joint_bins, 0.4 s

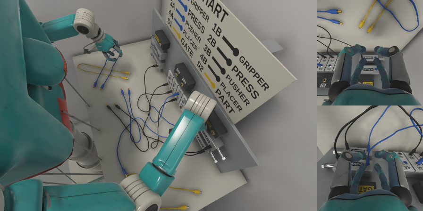R joints 31 17 -23 91 24 -102 -18, 493 -202 173, 18 1 -98, 63 77 12, 31, tips 0 -22 123, 22 0 123, 0 22 123, -22 0 123. L joints -9 26 -18 132 11 -91 -17, 333 279 162, 43 -1 -90, -64 70 -31, 31, tips 0 22 123, 22 0 123, 0 -22 123, -22 0 123. Torso joints 681. Base. Camera 237 -331 764, 26 40 -88, 91 -40 9

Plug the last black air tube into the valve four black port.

130 132 102 167 141 109 94 61 128 128 128 128 128 128 128 128 128 128 128 128 128 128 128 128 128 128 128 63 128 128 128 128 128 128 128 128 128 128 128 128 128 128 128 128
